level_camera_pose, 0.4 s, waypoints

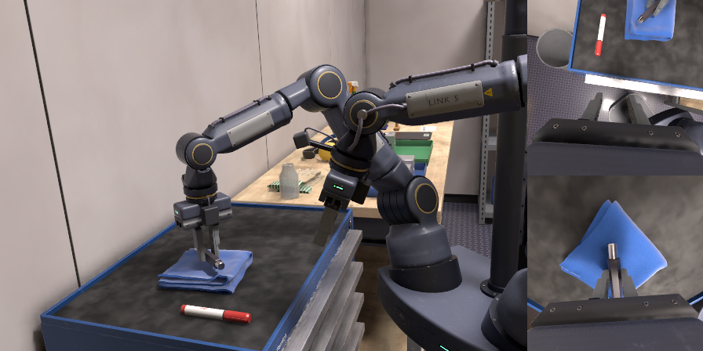R -151 438 991, 0 100 0, 86 0 51, 21. L 79 336 817, -34 93 11, 30 0 95, 46. Camera 491, -2 27 96, 100 7 0
R462610498500600500586500551021 L520584454466593511530500595046

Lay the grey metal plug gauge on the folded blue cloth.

R462611498500600500586500551012
